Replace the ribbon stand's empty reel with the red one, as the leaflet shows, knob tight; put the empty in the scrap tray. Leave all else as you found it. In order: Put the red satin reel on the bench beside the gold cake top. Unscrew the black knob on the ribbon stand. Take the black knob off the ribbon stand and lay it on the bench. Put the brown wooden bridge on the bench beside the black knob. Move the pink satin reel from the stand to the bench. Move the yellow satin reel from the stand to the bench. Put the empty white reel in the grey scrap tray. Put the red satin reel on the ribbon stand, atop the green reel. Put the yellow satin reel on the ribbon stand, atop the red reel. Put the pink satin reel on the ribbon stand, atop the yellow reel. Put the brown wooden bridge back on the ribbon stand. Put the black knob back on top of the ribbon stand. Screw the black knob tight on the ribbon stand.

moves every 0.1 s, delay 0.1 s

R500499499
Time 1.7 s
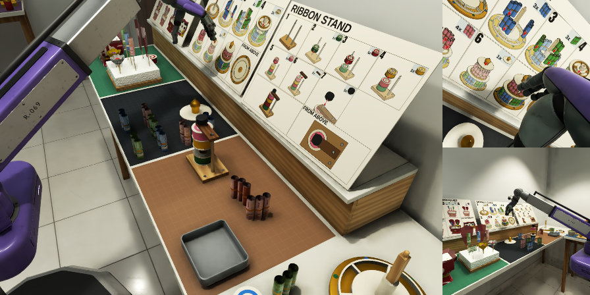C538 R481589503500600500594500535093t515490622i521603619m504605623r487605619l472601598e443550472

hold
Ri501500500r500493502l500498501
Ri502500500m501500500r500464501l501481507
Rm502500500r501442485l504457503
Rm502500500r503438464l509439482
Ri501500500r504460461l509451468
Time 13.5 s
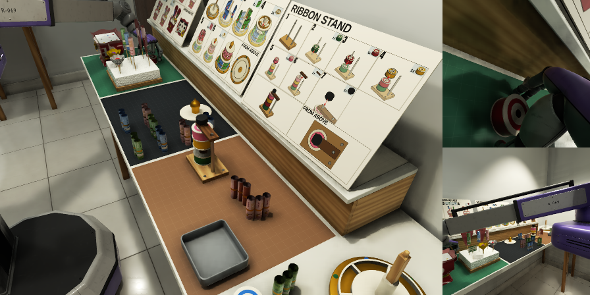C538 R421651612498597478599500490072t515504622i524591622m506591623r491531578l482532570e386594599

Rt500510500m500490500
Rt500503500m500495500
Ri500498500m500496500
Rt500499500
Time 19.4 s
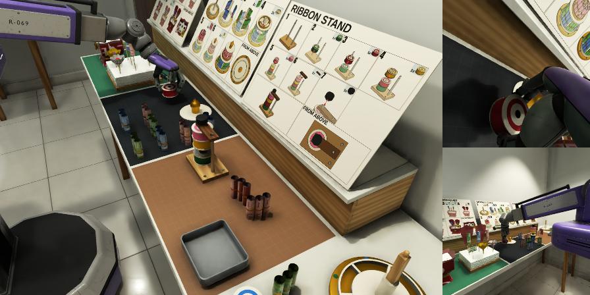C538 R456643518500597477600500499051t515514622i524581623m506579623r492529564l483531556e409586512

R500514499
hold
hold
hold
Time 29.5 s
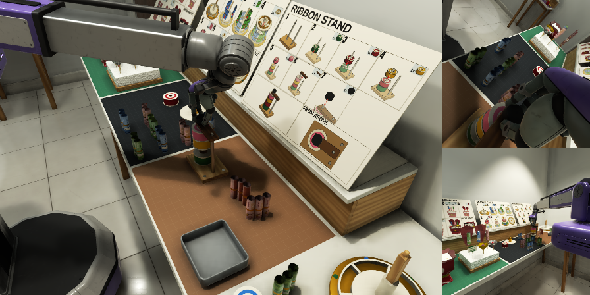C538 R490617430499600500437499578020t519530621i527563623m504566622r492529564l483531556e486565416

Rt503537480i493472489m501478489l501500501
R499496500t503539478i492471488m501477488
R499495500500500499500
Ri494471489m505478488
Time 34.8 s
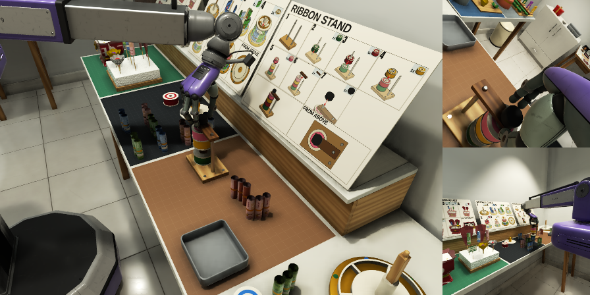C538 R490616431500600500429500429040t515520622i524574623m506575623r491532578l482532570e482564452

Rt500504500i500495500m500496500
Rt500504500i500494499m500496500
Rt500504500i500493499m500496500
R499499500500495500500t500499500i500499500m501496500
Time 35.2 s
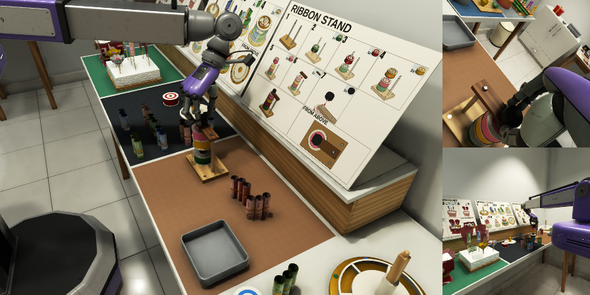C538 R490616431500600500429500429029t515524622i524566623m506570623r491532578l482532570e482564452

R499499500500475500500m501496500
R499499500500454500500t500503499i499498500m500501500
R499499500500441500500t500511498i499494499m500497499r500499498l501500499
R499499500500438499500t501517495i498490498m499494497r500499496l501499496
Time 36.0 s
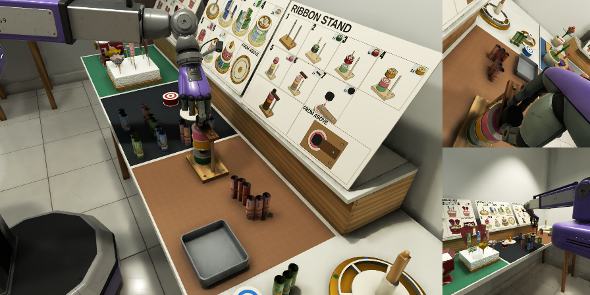C538 R490617431499600501536501407025t516526622i524565623m506566622r492531575l483531566e453564454

R498499499500440498500r500499496l501499496
R499499499501442498500r500499496l500499496
R499498499501442499500
R499498498501442499500r500499496l500500498
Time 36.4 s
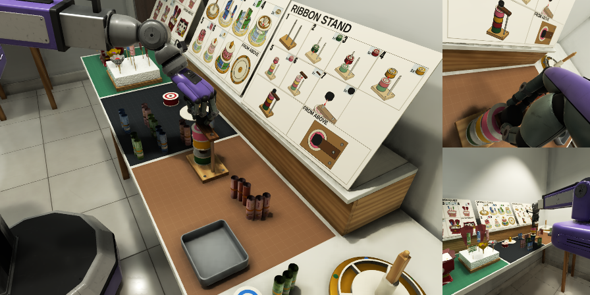C538 R490617431499600500593501462024t516527622i525565623m506567622r492529570l484530561e439564440

R499499498501441499500
R499499498501440499500r500500496l501501498
R499499498502439499500
R500499499502439500500
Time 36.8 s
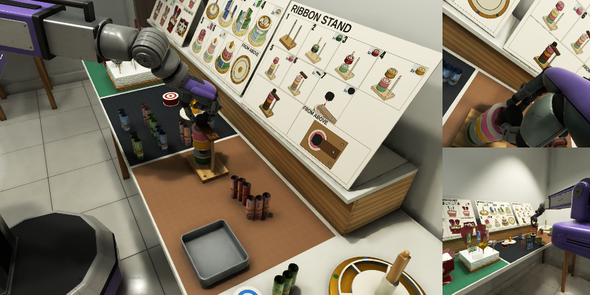C538 R490616431499600499591501541024t516527622i525565623m506567622r492529567l483530558e442564422

R500499499501439500500t500518494r500500497
R500499499501439500500
R500499498501439501500
R500499498501439501500
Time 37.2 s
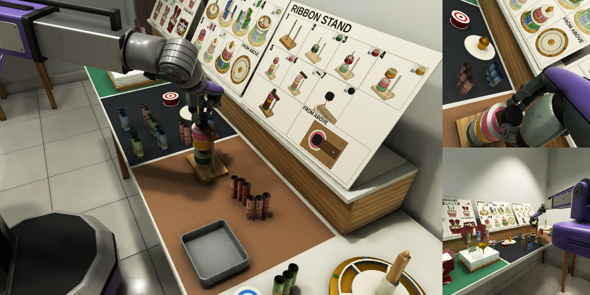C538 R490616431501600499530501595024t516527622i525565623m506567622r492529565l484531556e460564410

R500499499500439501500
R501499499500441501500
R501498499500460502500
R501498500500482502500
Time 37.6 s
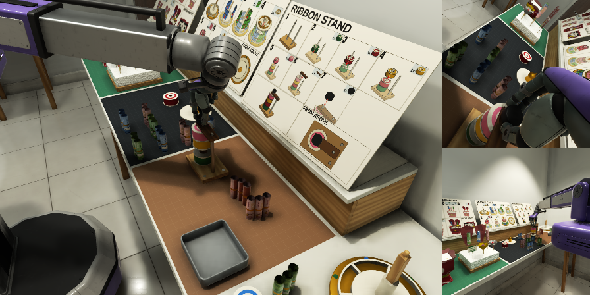C538 R490616431501600500451501587024t516527622i525565623m506567623r492529565l484531556e482564414

hold
R500499499
hold
Rt500510498i498493499m500495499r500500499
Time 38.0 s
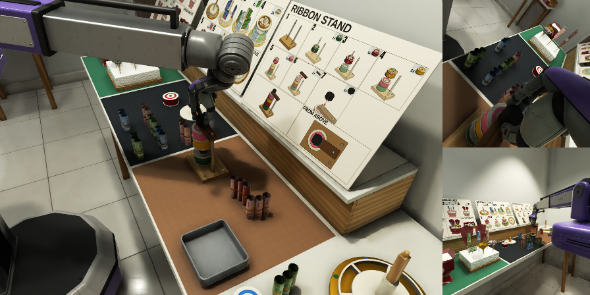C538 R490616431499600500437500578024t516528622i525565623m506567623r492529565l484531556e486564416

R500498500t500501500i500499500m500499500r500500499l500500501
R500498500500501499500t500499500i500501500m500501500r499500500l499500500
Rr499500500l501500500
R499499500500504500500t500499500i500501500m500501500r500500499l501500500
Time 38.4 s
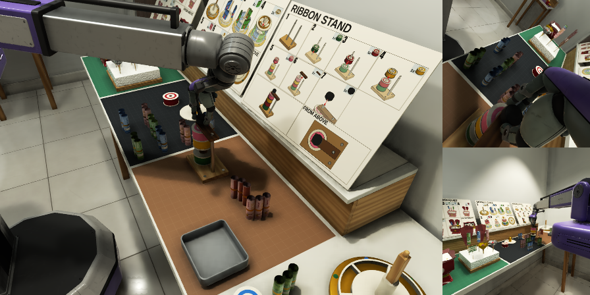C538 R490616431500600500438500578027t516526622i526567623m506568623r492529565l483531556e486564416

R499498500500510500500r501500500l501500500
R499498500500523500500t500496500i500506500m500504500
R499499499500540500500t499493499i500513499m500507499r500501506l500499505
R499499499500552500500t499495500i498508499m500505500r499501507l499500509
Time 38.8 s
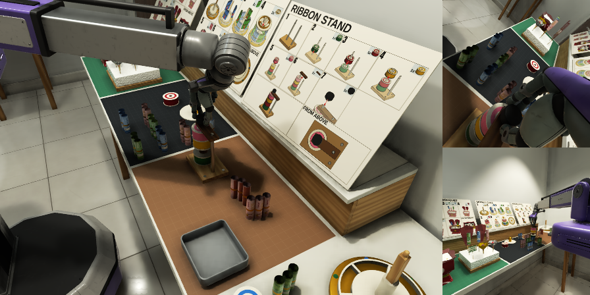C538 R490616431500600500450500587030t516524622i526569624m506570623r493529565l484531556e483564414

R499499500500558499500i498502499r499501504
R499499500500559499500r499501503l499502508
R498499500500559499500r500501503
R498498500500560499500t500501500r500501503l500501506
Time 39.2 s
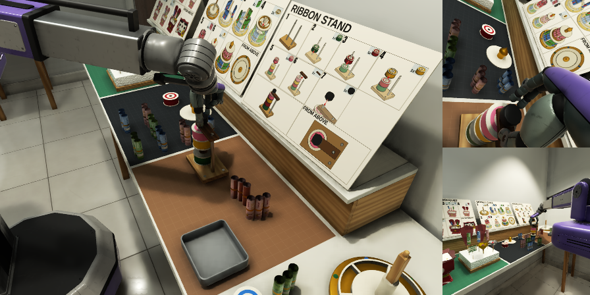C538 R491616430499600499523501597042t515519622i524576623m506575623r492530572l482531564e464564410

R498499500500559499500r500501503
R499499500500559499500r500501503l500501502
R499499500499559499500l500501502
R499499501499559499500
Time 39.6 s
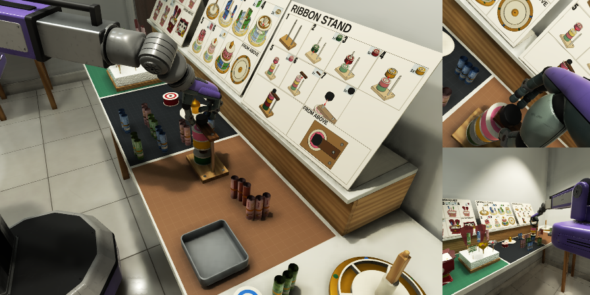C538 R490616430498600501586501550041t515520622i524575623m506575623r492531577l482532569e445563419

R499499501499558498500
R499499501499556499500
R500499501498557499500
R500499501498559500500
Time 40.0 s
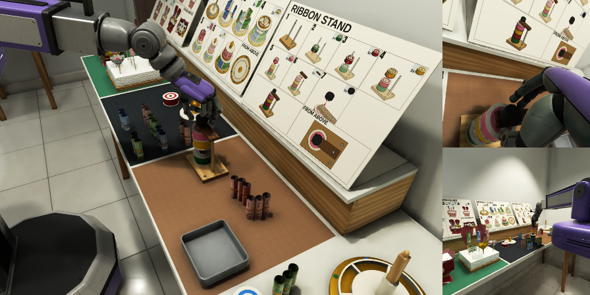C538 R490616431499600502597501474040t515520622i524575623m506575623r492532578l482532570e438563436

R500499500498560500500
R500499500498559500500
R500499500498559500500
R500499500499559501500
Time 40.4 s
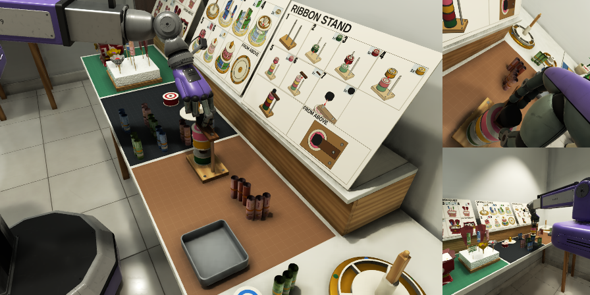C538 R490616431501600502548501412040t515520622i524575623m506575623r492532578l482532570e448563452

R500499499499559501500
R500499499499559502500
R500499500500560502500
R500499500500551502500
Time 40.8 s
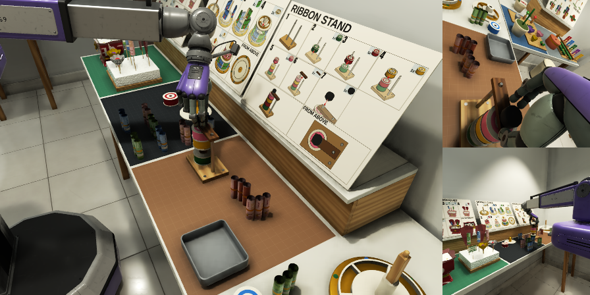C538 R490616431502600500469501405040t515520622i524575623m506575623r492532578l482532570e469564456

R499499499500530502500
hold
hold
R499499500500500500500
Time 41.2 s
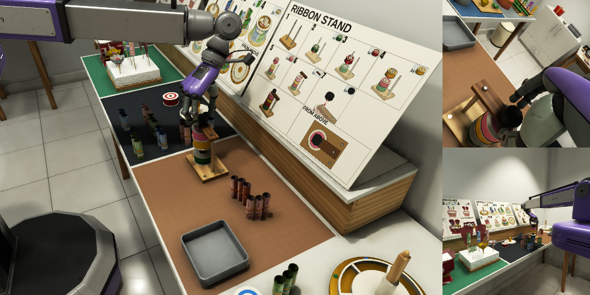C538 R490616431500600500430500429040t515520622i524575623m506575623r492532578l482532570e482564452

hold
Rt500502500m500498500
Rt500505500i500496500m500495500
Rt500505500m500494500
Rt500505500i500495500m500494500
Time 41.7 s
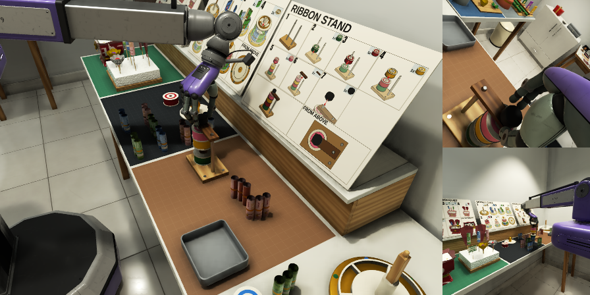C538 R490616431500600500430500429035t515523622i524573623m506572623r492532578l482532570e482564452

Rt500505500i500495500m500494500
Rt499500500m500494500
R499499500500498500500i500495500m500499499
R500499500500481500500i500495500m500500499
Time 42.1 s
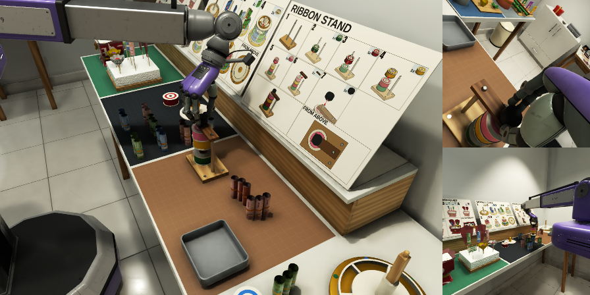C538 R490616431500600500430500429028t515524623i524568623m506567624r492532578l482532570e482564452

R500499500500459500500t500500499i500495500
R499499500500445500500t500507498i499498499m500495499l501500500
R499499500500440499500t501514496i499495498m500491497r500499496l501499497
R499499500500439499500t502520494i498491497m499488496l502499496
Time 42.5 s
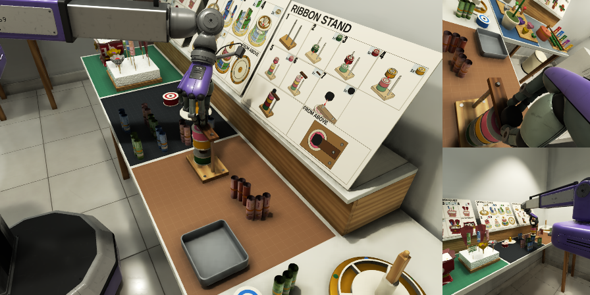C538 R490616431499600501478501403027t515525622i524566623m506567623r492532578l482532570e471564456

R498498500500438499500i499491498r500499496
R498498500500439499500r500499496l502500496
R498498499500439499500t500518495m500490497r500499496l501499496
R499498499500440498500r500499496
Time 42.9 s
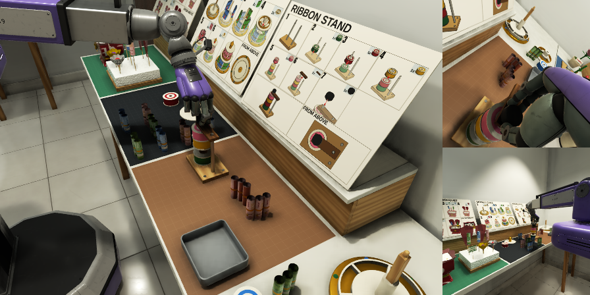C538 R490616431499600501558502418024t516527622i524566623m505566623r492530573l483531565e449563452

R499498499500441498500r500499496l501499496
R499498499500441498500r500499496l501500496
R499499499501442499500
R499499499501442499500m500489496r500499496l501500498
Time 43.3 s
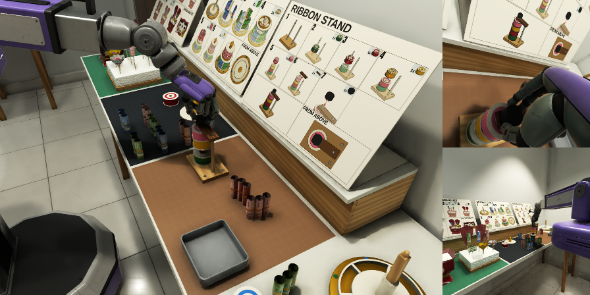C538 R490616431499600499599501486024t516527622i524566623m506566623r492529569l483530560e438563437

R500499499501440499500t499517495i498490498r500499496l500500498
R500499499502439499500
R500498499502439499500
R500498499502439500500t500517494m500490496r499500497l500501499
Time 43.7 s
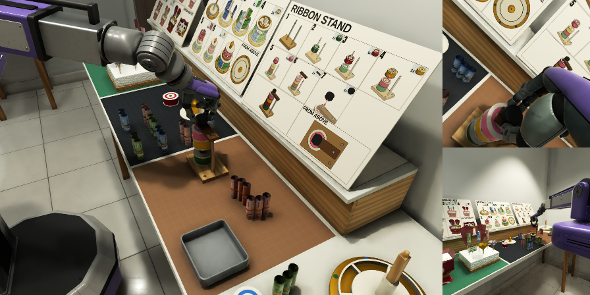C538 R490616431499600499578501562024t515527622i524566623m506566623r492528566l483530557e445563419

R500499499501438500500
R500499499501438501500
R500499499501439501500
R500498499501439501500
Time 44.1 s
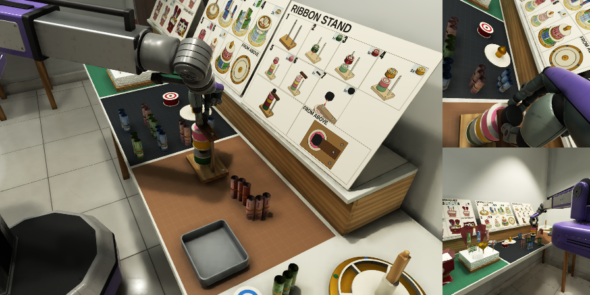C538 R490616431500600499506501600024t515527622i523566623m506566623r492528564l483531556e465564410

R500498499501439501500
R500498499500454501500
R500498499500476501500
hold
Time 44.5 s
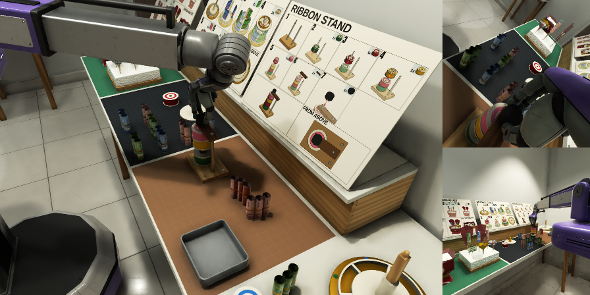C538 R490616431501600500440501580024t515528622i524567623m506566623r492528564l483531556e484564415

hold
Rt500515495i499490498r500501499
Rt500507498i500495499m500495498r500500499
Rt500499500i499500500m500501500r500499500
R499498500500501500500i499501500r500499500
R499498500500503500500t500499500
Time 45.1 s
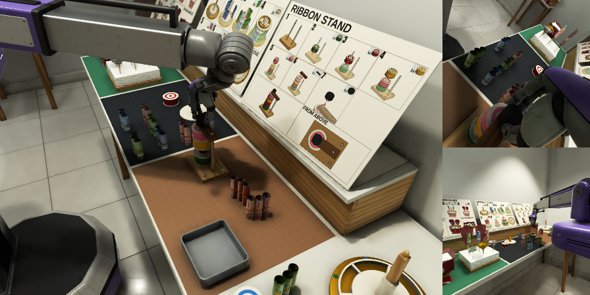C538 R490616431500600500438500578026t515527622i524568623m506567623r492528564l483531556e486564416

R500498500500508500500i500501500m500500499
R500498499500516500500t500499500i500501500m500501500
R499499499500532500500t500495500i500505500m500506500r500501501l500500502
R498499500500548500500t500494500i500507499m500508499r500500503l500500506
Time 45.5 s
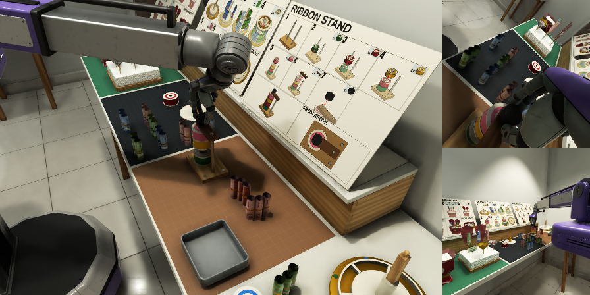C538 R491616431500600499447500585029t515526622i524570623m506569623r492528564l483531556e484564414

R498499500501556499500r499502507l500499507
R498499500501558499500i500502499m500502499r499501506l500500506
R499499500500559499500r500501504l500501509
R499499500500559499500i500499500r500501503
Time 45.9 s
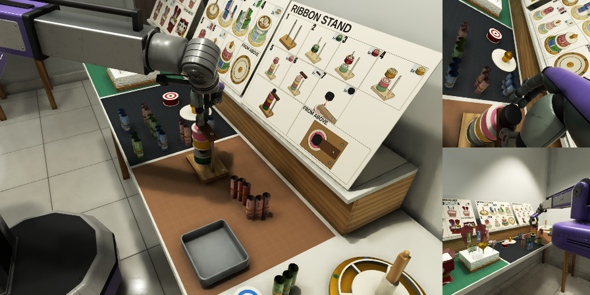C538 R490616430499600500515501599042t515520622i524576622m506577622r492529571l482530563e466564409

R499499500500559499500r500501503
R498499501500559499500r500501503
R498499500499560499500r500501503l501501502
R499499501499559499500
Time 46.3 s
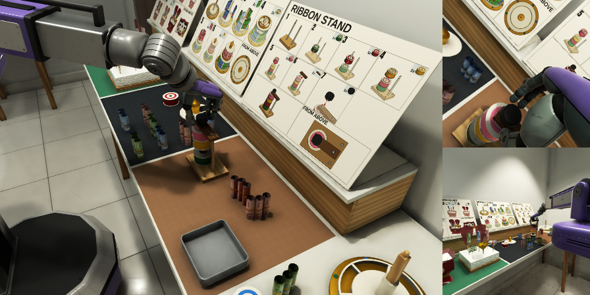C538 R490616430498600501582501557041t515520622i524575622m506576622r492530575l482531569e446563417

R500499501499558498500
R500499501498557499500l500501501
R499499501498557499500
R500499501498558499500
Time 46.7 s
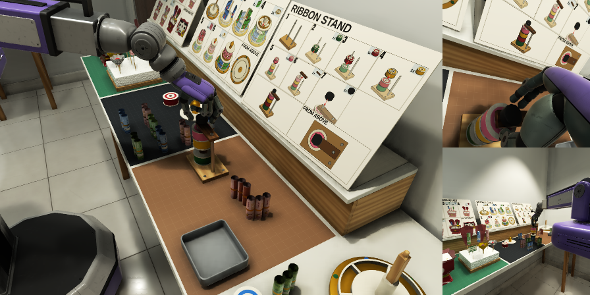C538 R490616431499600502598502481041t515520622i524575622m506576622r492531578l482532570e438563435

R500499500498559500500
R500499500498559500500
R500499500498559500500
R500499500499559501500
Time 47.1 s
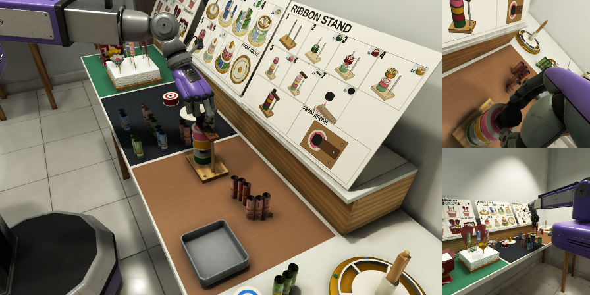C538 R490616431500600502555501416041t515520622i524575622m506576622r492531578l482532570e446563451

R500499499499559501500
R500499499499559502500
R500499500499559502500
R500498500500557502500
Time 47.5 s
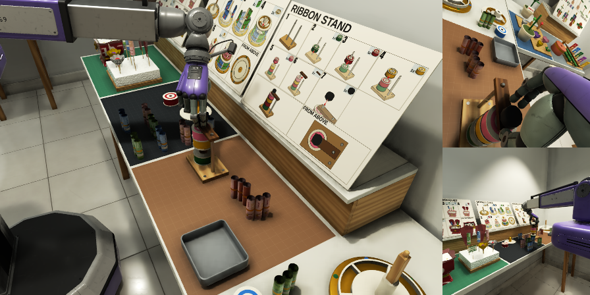C538 R490616431502600501477501403041t515520622i524575622m506576622r492531578l482532570e467564457

R500498500500539501500
R500498499500518501500
hold
R499499500500500501500
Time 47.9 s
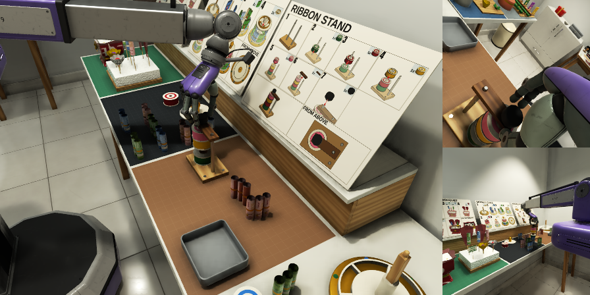C538 R490616431501600500430500429041t515520622i524575622m506576622r492531578l482532570e482564452

hold
Rt500503500i500499500m501498500
Rt500504500i500497500m501496500
Rt500504500
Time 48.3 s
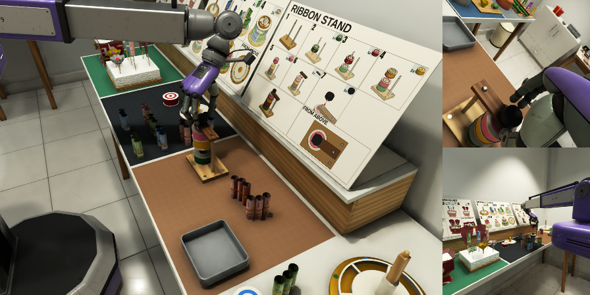C538 R490616431500600500430500429039t515521622i524575622m506575622r492531578l482532570e482564452

Rt500504500m500496500
Rt500503500i500498500m500496500
Rt500503500i500498500m500496500
Rt500503500m500496500
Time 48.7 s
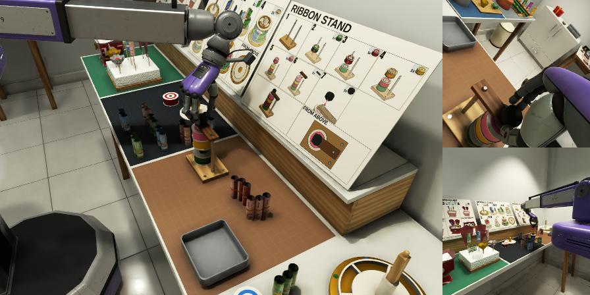C538 R490616431500600500430500429031t515525622i524572622m507570622r492531578l482532570e482564452

Rt500504500m500501500
R499499499500490500500t500499500i500498500
R499499499500468500500
R498499500500449500500
R498499500500440500500i500499500
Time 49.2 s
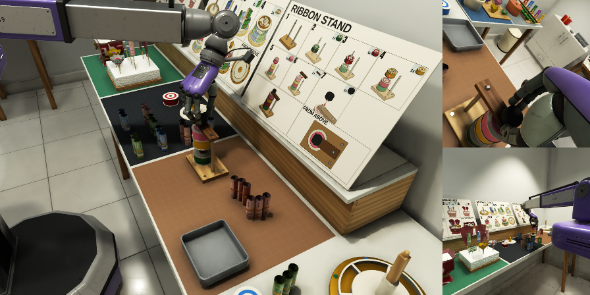C538 R491616431500600500443500418030t515525622i524569622m507570623r492531578l482532570e478564454

R498499500500439499500
R499499500500439499500i500499500
R499499500500438499500
R499499499500439499500i500498500
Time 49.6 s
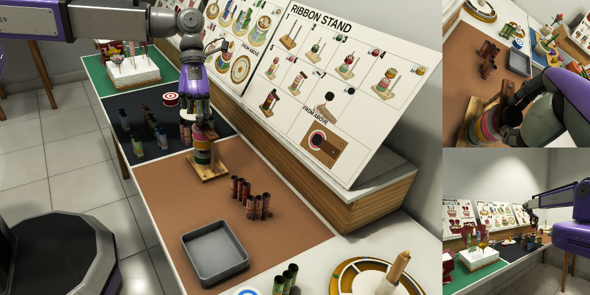C538 R490616431499600501522501402030t515524622i524569622m507570623r492531578l482532570e456563455

R498499499500440498500
R498498499501441498500
R499498499501442499500t500503499i500502500m500499500
R499498498501442499500t501510498i499498500m500496499r500499498l501500498
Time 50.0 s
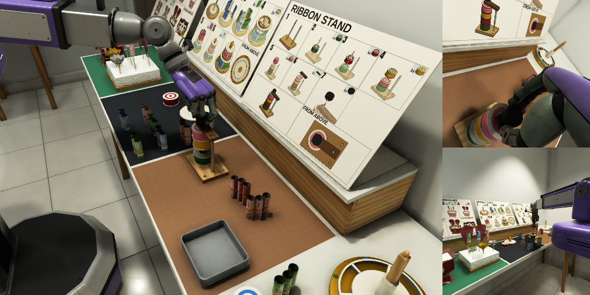C538 R490616431499600500587501450030t515524622i524568623m507570623r492531578l482532570e440563443

R499499498501442498500t502516496i499494499m499493498r500499496l502499496
R500499498501440498500t501517495i499492499m499492498
R501499499502439499500t500516495i499491498m500491497r500499496l502499496
R501499499502439500500t499516495i499490498r500499496l501499496
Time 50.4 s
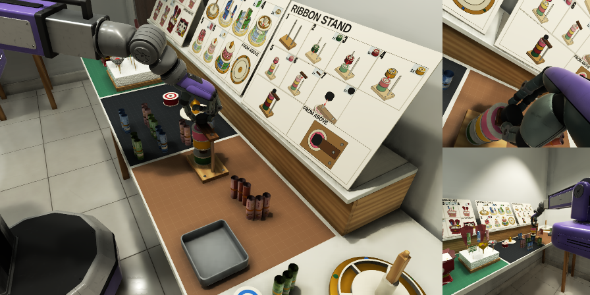C538 R490616431499600499596501528025t517528621i523568623m506568622r492530575l483532567e440563425

R501499499502439500500i499491498m500492498r500499496l501499496
R500499500501439500500r500499496l501499496
R500499500501438500500r500499496l501500496
R500499500501438501500r500499496
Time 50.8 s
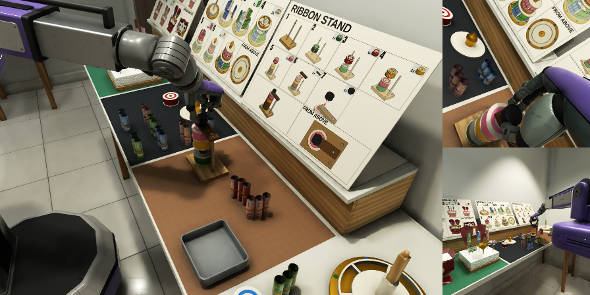C538 R490616430500600499544501590025t516528622i523568623m506568622r492529571l483530562e457563412

R501499500501439501500r500499496l500500498
R500499500501439502500r500500496l500500498
R500499500501446502500
R500499500500467502500
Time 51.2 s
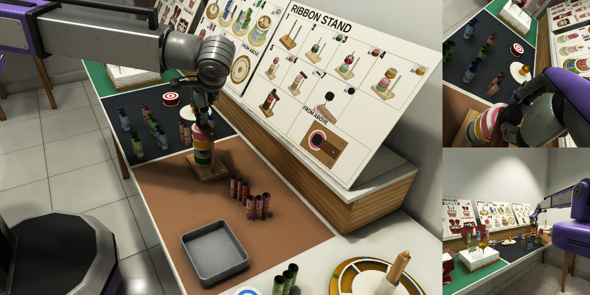C538 R490616430501600499462501593025t516528622i523567623m506568623r492528567l483530558e479563412

R500499500500487501500t499517494r499500497l500501499
hold
hold
Rt499515495i499492498m500493497
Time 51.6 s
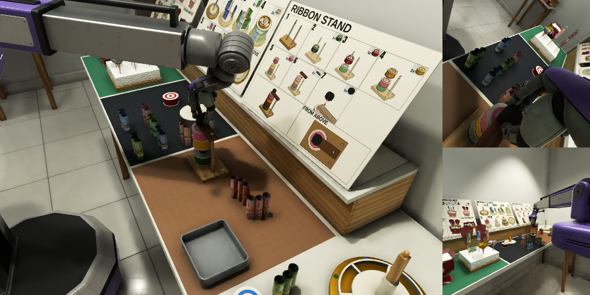C538 R490616430500600500437500578025t516528621i523568623m506568623r492528564l483531556e486564416

R499499501500501500500t499507498i500497499m500497499r500500499
Rt500499500i500501500m500501500r500500501
R500499500500503500500
R500499500500508500500m500501500
R499499500500516500500t500499500i500501500m500501500
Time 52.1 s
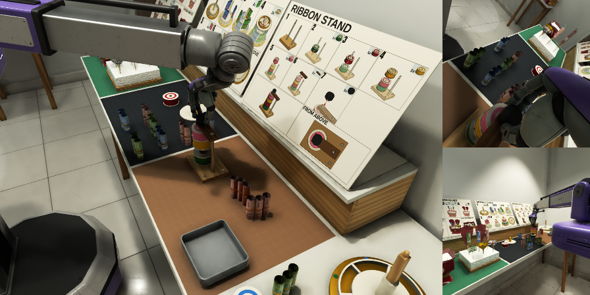C538 R490616431500600500439500579028t516526622i524569623m506569623r492528565l483531556e486564416

R499499500500532500500t500498500i500502500m500502500r500500499
R499499500500548500500t500494500i500506500m500505500r500500502l500500502
R498499500500557500500m500505500r500500505l500500505
R498499499500559499500i500503500r500502509l500500509
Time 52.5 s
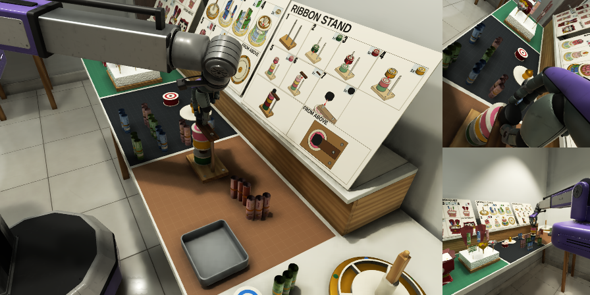C538 R491616431499600499474500597033t516524622i524572623m506572623r492528565l483531557e477564411

R499499500500559499500l500501510
R499498500500559499500t499499500r500501505
R498498500500559498500r499501503
R498498500500559498500r499501503l500501502
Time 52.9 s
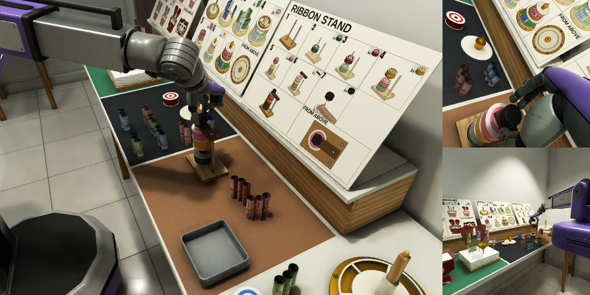C538 R490616431498600500553501585040t515520622i524575623m506575623r492530575l482532567e456563412

R498499500499559499500l500501502
R499499500499559499500
R500499500499558499500l500500502
R500499501499557499500
